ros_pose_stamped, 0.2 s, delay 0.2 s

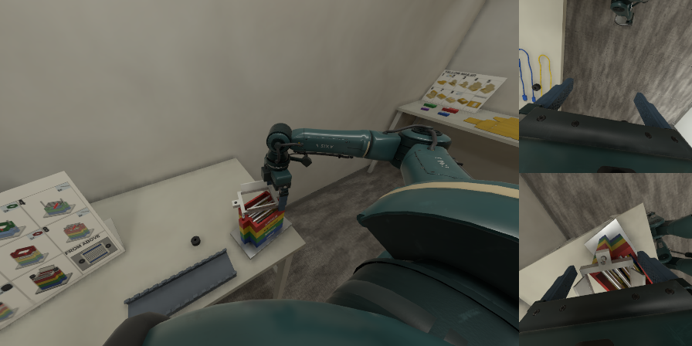R 411 -302 150, 0 0 -100, -96 28 0, 110. L 131 459 227, 0 0 -100, -100 0 0, 110. Base. Head -32 40. Camera 101 -45 576, 65 -41 -64, -53 -85 0
right_pose: {position: {x: 0.4115, y: -0.3025, z: 0.1502}, orientation: {x: -0.600, y: 0.800, z: 0.001, w: 0.001}}
right_gripper: {position: 0.1098}
left_pose: {position: {x: 0.1314, y: 0.4589, z: 0.2272}, orientation: {x: -0.706, y: 0.709, z: 0.000, w: 0.001}}
left_gripper: {position: 0.1100}
base: {forward: 0.0000, left: 0.0000, turn_left: 0.000}
head: {pan: -0.563, tilt: 0.698}

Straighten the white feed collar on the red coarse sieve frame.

right_pose: {position: {x: 0.4115, y: -0.3025, z: 0.1504}, orientation: {x: -0.600, y: 0.800, z: 0.001, w: 0.001}}
right_gripper: {position: 0.0747}
base: {forward: 0.0000, left: 0.0001, turn_left: 0.000}
